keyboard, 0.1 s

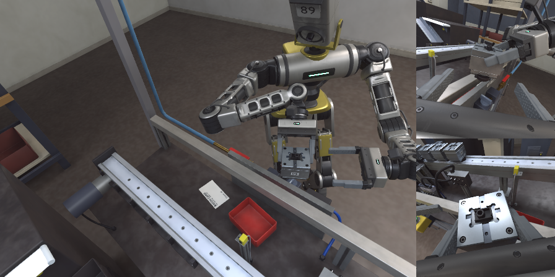R 167 649 510, -17 56 -81, -98 0 21, 80. L 277 664 479, -97 9 22, 22 0 98, 110. Camera 967, -11 71 70, 99 16 0

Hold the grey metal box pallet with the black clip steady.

R> x10 L> a5 w1
